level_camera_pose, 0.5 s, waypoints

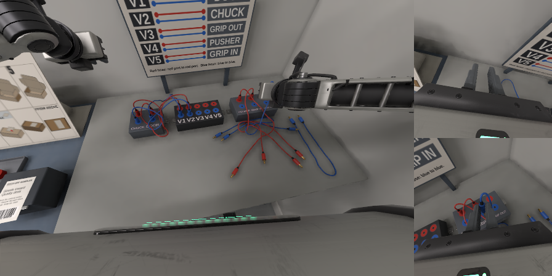R 221 327 411, 9 59 80, 99 0 -11, 12. L -330 223 427, -18 64 74, 97 0 23, 23. Base. Head -3 57. Camera 463, 0 84 54, 100 0 0
R555582353509559580599500489012 L417556357482564574597500523023 B500500500 E500500

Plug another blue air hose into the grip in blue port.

R552589356466538586593500537000 L418556357 E500499
